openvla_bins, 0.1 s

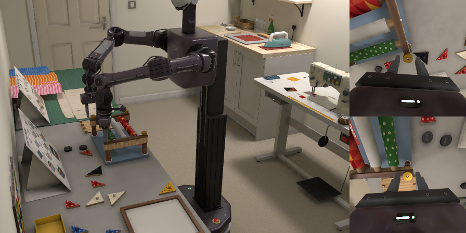R -450 -13 2093, -2 91 41, -90 16 -40, 42. L -330 100 1846, -1 91 41, 5 41 -91, 42. Base. Camera 997, 1 -91 -41

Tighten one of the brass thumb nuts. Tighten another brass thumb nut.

128 129 129 128 128 128 98 128 129 129 128 128 129 97 128 128 128
